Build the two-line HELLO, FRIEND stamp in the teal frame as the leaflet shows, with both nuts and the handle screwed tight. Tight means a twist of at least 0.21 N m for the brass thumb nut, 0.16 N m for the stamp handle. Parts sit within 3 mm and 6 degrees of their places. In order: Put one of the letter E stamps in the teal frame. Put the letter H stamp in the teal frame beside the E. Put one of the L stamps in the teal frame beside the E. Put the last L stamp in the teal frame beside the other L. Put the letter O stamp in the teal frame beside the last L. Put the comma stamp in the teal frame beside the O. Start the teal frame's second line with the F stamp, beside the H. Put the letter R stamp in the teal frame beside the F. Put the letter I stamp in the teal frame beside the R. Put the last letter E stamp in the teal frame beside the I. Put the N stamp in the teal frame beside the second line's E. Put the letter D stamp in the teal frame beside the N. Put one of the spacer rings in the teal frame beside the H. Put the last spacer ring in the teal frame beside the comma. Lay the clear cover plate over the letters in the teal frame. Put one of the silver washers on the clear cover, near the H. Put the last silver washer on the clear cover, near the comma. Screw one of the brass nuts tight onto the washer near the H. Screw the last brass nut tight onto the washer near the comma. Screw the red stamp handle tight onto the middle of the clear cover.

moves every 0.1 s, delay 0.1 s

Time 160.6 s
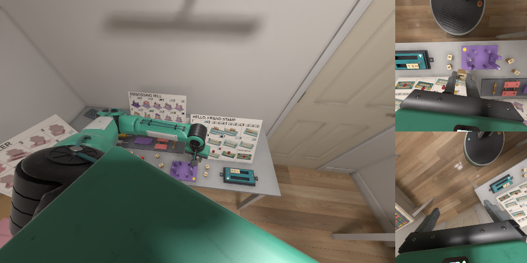C552 R634585256500600499413500549110e653569174 L503660326500600499406500535023e412604343 E529552

hold
L499499499
hold
hold
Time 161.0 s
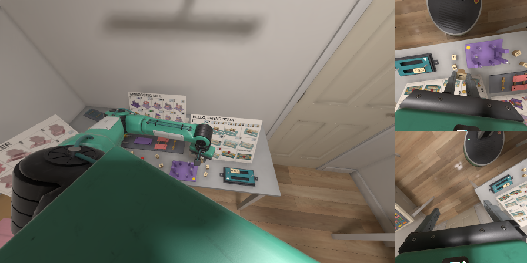C552 R634586256500600499413500549110e653569174 L507660326499600499410500543023e416605344 E529552

hold
L499500500
hold
hold
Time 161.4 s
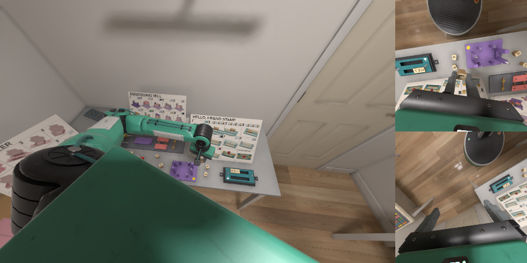C552 R634586256500600499413500549110e653569174 L508660326499600499410500543023e416605344 E529552

hold
L510501499500508500500
L522503499500515500500
L528504498501518500500
L529504498501518499500
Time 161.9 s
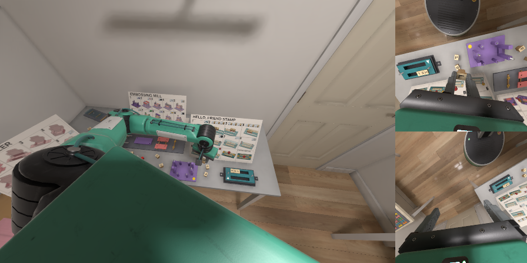C552 R634585256500600499413500549110e653569174 L512661326499600499415500553023e422606345 E529552

L529504497500518499500
L529503498500517499500e532500507
L528505499500517500500
L528507500500518500500
